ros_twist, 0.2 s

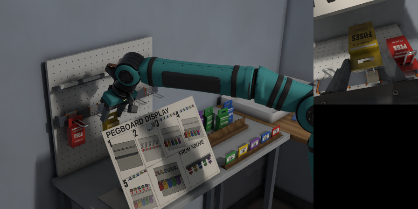R 736 422 1068, 49 7 -87, -15 99 0, 54. Camera -416 1041 1672, 75 -53 -40, -57 -82 0

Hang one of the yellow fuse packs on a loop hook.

twist: {linear: {x: 0.063, y: 0.011, z: -0.006}, angular: {x: 0.00, y: 0.00, z: 0.00}}
gripper: {position: 0.045}
